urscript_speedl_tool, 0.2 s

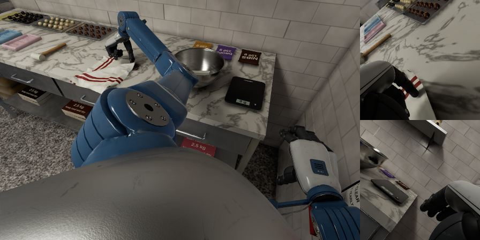R 342 534 322, 13 82 55, 18 -57 80, 136, tips 21 -15 175, 30 149 177, 6 149 178, -18 150 173, -40 147 146. L -334 573 1008, 2 100 -1, 87 -2 -50, 69, tips 22 -8 177, 22 -136 176, 9 -62 105, -14 -58 94, -30 -56 85. Camera 593, 0 74 67, 100 0 0

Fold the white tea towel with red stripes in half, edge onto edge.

speedl(in_tool([0.000, 0.000, 0.000, 0.00, 0.00, 0.00]), a=5) # right
rq_move(0) # right
set_thumb([0.000, 0.000, 0.000]) # right
set_index([0.000, 0.000, 0.000]) # right
set_middle([0.000, 0.000, 0.000]) # right
set_ring([0.000, 0.000, 0.000]) # right
set_little([0.000, 0.000, 0.000]) # right
speedl(in_tool([-0.001, 0.030, 0.004, 0.00, 0.00, 0.00]), a=5) # left
rq_move(85) # left
set_thumb([0.002, 0.057, -0.006]) # left
set_index([0.003, -0.030, 0.000]) # left
set_middle([0.000, 0.000, 0.000]) # left
set_ring([0.000, 0.000, 0.000]) # left
set_little([0.000, 0.000, 0.000]) # left
